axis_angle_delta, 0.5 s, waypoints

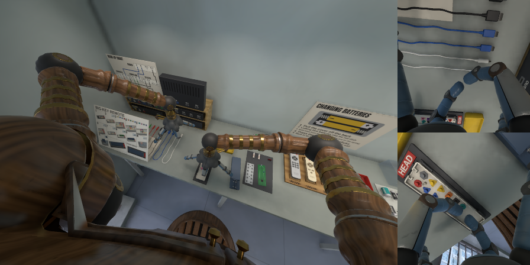R 447 95 57, 0 0 -100, -100 2 0, 12, tips 0 -16 163, 146 0 157, 0 16 163, -146 0 157. L 594 383 78, -1 0 -100, 64 77 -1, 7, tips 0 13 163, 146 0 158, 0 -13 163, -146 0 158. Base. Head 20 52. Camera 108 30 838, 58 21 -79, 34 -94 0

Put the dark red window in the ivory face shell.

right position: 6.9 -13.1 1.1; rotation: 0.01 0.01 -1.00 32.2; gripper: 1.7; thumb: 0.0 -0.3 0.0; index: 0.0 0.0 0.0; middle: 0.0 0.2 0.0; ring: 0.0 0.0 0.0
left position: 0.0 -0.1 0.0; rotation: 0.99 -0.10 -0.07 0.1; gripper: 0.7; thumb: 0.0 0.0 0.0; index: 0.0 0.0 0.0; middle: 0.0 0.0 0.0; ring: 0.1 0.0 0.1
base: 0.0 0.0 0.0
head: -0.1 0.0
